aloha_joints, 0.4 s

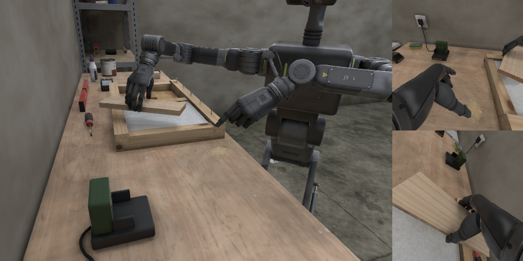R joints 97 96 -81 106 91 -64 -6, 413 -503 130, 3 -10 -99, 97 25 1, 84, tips 14 -2 125, 21 97 126, 4 97 126, -12 97 122, -28 93 108. L joints 97 18 -89 104 64 -46 90, 444 -157 149, -19 -59 -78, -94 34 -3, 72, tips 15 12 123, 15 -105 124, 6 -44 74, -10 -40 67, -21 -39 60. Torso joints 262. Camera 1122 49 426, -82 -39 -41, -44 90 3
[1.699, 0.323, -1.545, 1.819, 1.120, -0.809, 1.575, 0.75, 0.015, 0.012, 0.123, 0.015, -0.105, 0.124, 0.006, -0.044, 0.074, -0.010, -0.040, 0.067, -0.021, -0.039, 0.060, 1.691, 1.678, -1.406, 1.842, 1.582, -1.124, -0.113, 0.88, 0.014, -0.002, 0.125, 0.021, 0.097, 0.126, 0.004, 0.097, 0.126, -0.012, 0.097, 0.122, -0.028, 0.093, 0.108, 0.262]

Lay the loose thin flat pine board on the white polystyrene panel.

[1.701, 0.323, -1.544, 1.819, 1.120, -0.811, 1.576, 0.74, 0.015, 0.012, 0.124, 0.015, -0.105, 0.124, 0.006, -0.044, 0.074, -0.010, -0.040, 0.067, -0.021, -0.040, 0.060, 1.805, 1.854, -1.481, 1.889, 1.848, -1.209, -0.554, 0.72, 0.016, 0.043, 0.122, 0.021, 0.068, 0.126, 0.005, 0.083, 0.125, -0.012, 0.089, 0.122, -0.028, 0.095, 0.108, 0.261]
